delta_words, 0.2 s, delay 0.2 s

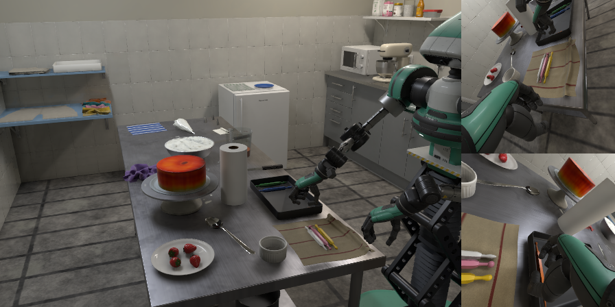R 266 702 1358, 0 100 -1, -98 0 20, 14, tips 18 26 106, 18 68 108, 6 44 74, -10 40 66, -21 39 59. L 440 656 1047, 0 100 0, 81 0 -58, 30, tips 15 -24 124, 21 -69 125, 4 -69 125, -13 -70 122, -27 -72 109. Base. Camera 1594, 0 34 94, 100 1 0

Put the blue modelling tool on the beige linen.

R left 19 down 1 away 59 cw 16 close 1t500500500i500500500m500500500r500500500l500500500 L right 0 close 1t500500500i500500500m500499500r500499500l500500500 B500500500
